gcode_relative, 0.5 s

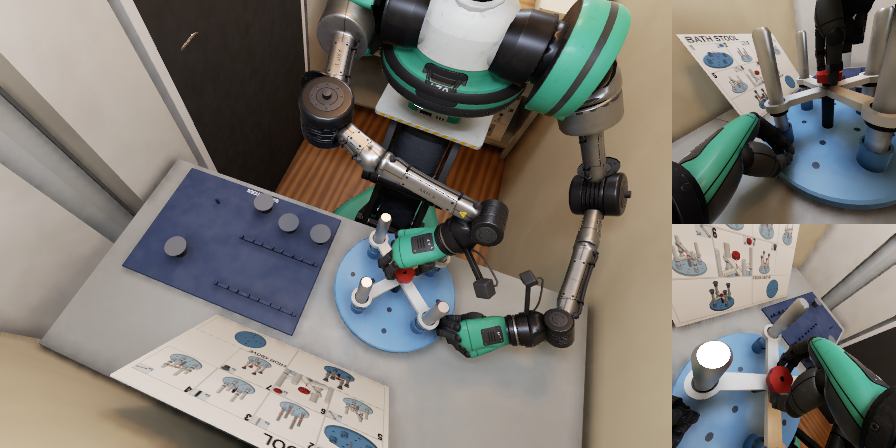R 441 81 135, -1 3 -100, 44 -90 -3, 37, tips 14 19 124, 24 71 126, 6 70 125, -10 43 56, -22 42 51. L 472 202 39, -13 -54 -83, -74 61 -29, 0, tips 16 -44 123, 23 -51 125, 6 -48 123, -10 -43 56, -22 -42 51. Base. Camera 715 36 804, -42 -17 -89, -43 90 2

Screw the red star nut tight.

T1 G91 G1 X-1.0 Y0.8 Z-0.7 A0.2 B-0.6 C20.1 S41.2
T1 M100 (thumb) -4.4 -16.7 2.8
T1 M100 (index) 1.2 10.8 2.0
T1 M100 (middle) -0.2 8.2 1.7
